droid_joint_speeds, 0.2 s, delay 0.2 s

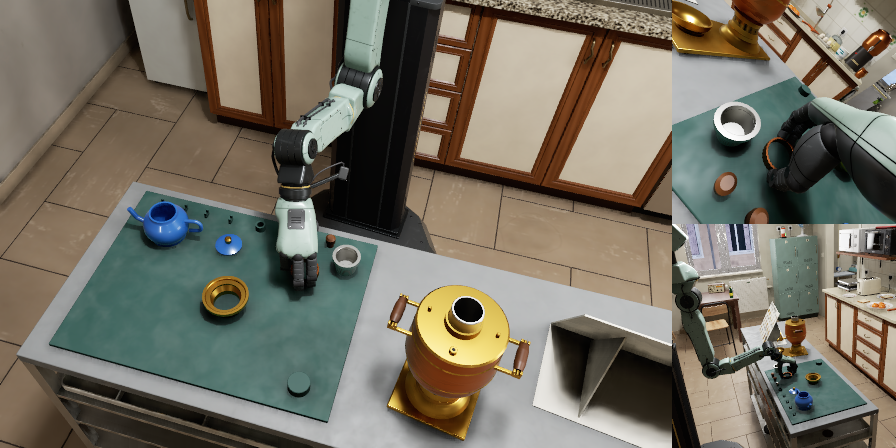R joints 5 1 109 16 -75 -24, 567 30 28, 1 1 -100, 94 34 1, 53, tips 20 18 149, 31 91 150, 8 91 150, -13 49 73. Torso joints 691. Base. Camera 1274 299 1093, -61 -18 -77, -33 94 4

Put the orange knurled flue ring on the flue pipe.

[0.00, 0.00, 0.05, 0.00, -0.05, 0.01, 0.67, 0.000, 0.000, 0.000, 0.000, 0.000, 0.000, 0.000, 0.000, 0.000, 0.000, 0.004, -0.010, 0.000, 0.000, 0.000, 0.00]
